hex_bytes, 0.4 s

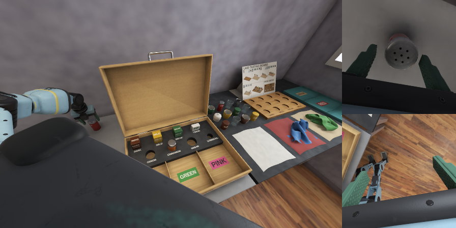R 563 208 85, 0 100 0, 90 0 -43, 110. L -538 560 531, -9 98 17, 90 1 43, 74. Base. Head 26 43. Camera 1446, 0 68 73, 100 0 0

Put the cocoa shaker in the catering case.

8008008008008008000007FB80E9467FF8057EB4D7800800800800800
